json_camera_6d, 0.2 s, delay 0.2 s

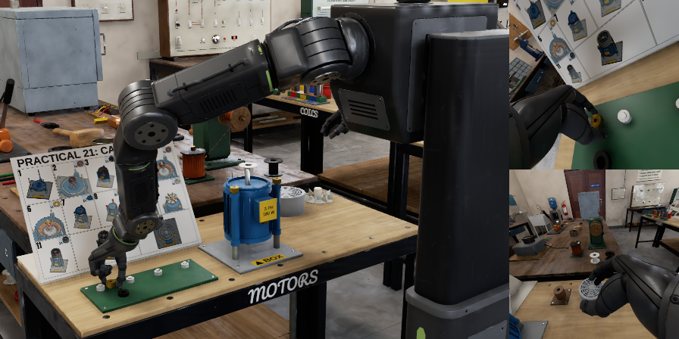R 202 -99 1790, -68 74 1, -27 -26 93, 35, tips 13 15 104, 20 63 105, 5 63 105, -8 34 56, -18 33 50. L -316 248 1459, 1 96 27, 88 12 -45, 15, tips 13 -20 104, 13 -59 106, 5 -36 62, -8 -33 56, -18 -33 50. Base. Camera 1412, -1 -96 -27
{"right": {"position": [0.202, -0.099, 1.790], "rotation": [-0.683, -0.623, -0.380, -0.275, -0.263, 0.925], "gripper": 0.035, "thumb": [0.013, 0.015, 0.104], "index": [0.020, 0.063, 0.105], "middle": [0.005, 0.063, 0.105], "ring": [-0.008, 0.034, 0.056], "little": [-0.018, 0.033, 0.050]}, "left": {"position": [-0.316, 0.248, 1.459], "rotation": [0.467, -0.243, 0.850, 0.884, 0.118, -0.452], "gripper": 0.015, "thumb": [0.013, -0.020, 0.104], "index": [0.013, -0.059, 0.106], "middle": [0.005, -0.036, 0.062], "ring": [-0.008, -0.033, 0.056], "little": [-0.018, -0.033, 0.050]}, "base": [0.000, 0.000, 0.000]}

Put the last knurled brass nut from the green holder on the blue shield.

{"right": {"position": [0.202, -0.099, 1.790], "rotation": [-0.683, -0.624, -0.379, -0.275, -0.262, 0.925], "gripper": 0.035, "thumb": [0.012, 0.016, 0.104], "index": [0.020, 0.063, 0.105], "middle": [0.005, 0.062, 0.105], "ring": [-0.008, 0.034, 0.056], "little": [-0.017, 0.033, 0.050]}, "left": {"position": [-0.316, 0.248, 1.458], "rotation": [0.467, -0.243, 0.850, 0.884, 0.118, -0.451], "gripper": 0.000, "thumb": [0.012, -0.026, 0.104], "index": [0.013, -0.049, 0.106], "middle": [0.005, -0.037, 0.063], "ring": [-0.008, -0.033, 0.056], "little": [-0.017, -0.033, 0.050]}, "base": [0.000, 0.000, 0.000]}
